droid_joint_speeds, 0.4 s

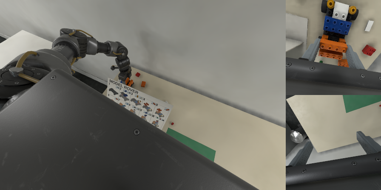R joints -4 135 2 124 -58 34 136, 357 -478 549, 0 0 -100, 0 100 0, 110. L joints 60 47 -96 75 -58 -12 33, 483 420 84, 0 0 -100, 99 12 0, 62. Torso joints 884. Base. Head 32 62. Camera 105 34 831, 40 25 -88, 53 -85 0

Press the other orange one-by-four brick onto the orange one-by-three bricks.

[0.00, 0.00, 0.00, 0.00, 0.00, 0.00, 0.00, 0.00, -0.01, -0.01, 0.00, -0.02, 0.01, 0.00, -0.01, 0.56, 0.000, 0.000, 0.000, 0.000, 0.00, 0.00]
